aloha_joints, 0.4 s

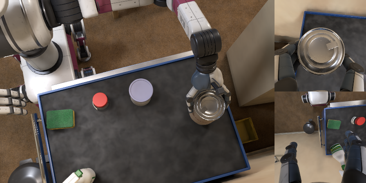R joints 169 6 65 74 -27 -99 -32, 461 4 1256, 0 0 -100, 0 100 0, 126, tips 0 -75 145, 23 74 147, 0 74 147, -23 74 147. L joints 154 92 68 93 -92 -78 92, 565 613 1076, 62 1 -78, 1 -100 -1, 93, tips 0 57 145, 23 -52 147, 0 -54 147, -23 -50 147. Torso joints 134. Camera 691 338 2023, -23 6 -97, 26 97 0
[2.679, 1.607, 1.192, 1.623, -1.599, -1.367, 1.597, 0.74, 0.000, 0.057, 0.145, 0.023, -0.052, 0.147, 0.000, -0.054, 0.147, -0.023, -0.050, 0.147, 2.942, 0.109, 1.137, 1.288, -0.470, -1.723, -0.563, 1.00, 0.000, -0.075, 0.145, 0.023, 0.074, 0.147, 0.000, 0.074, 0.147, -0.023, 0.074, 0.147, 0.134]

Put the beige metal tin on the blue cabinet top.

[2.703, 1.727, 1.256, 1.785, -1.634, -1.468, 1.642, 0.62, 0.000, 0.030, 0.144, 0.023, -0.038, 0.147, 0.000, -0.041, 0.147, -0.023, -0.036, 0.146, 2.937, 0.111, 1.135, 1.294, -0.472, -1.717, -0.563, 1.00, 0.000, -0.075, 0.145, 0.023, 0.074, 0.147, 0.000, 0.074, 0.147, -0.023, 0.074, 0.147, 0.136]
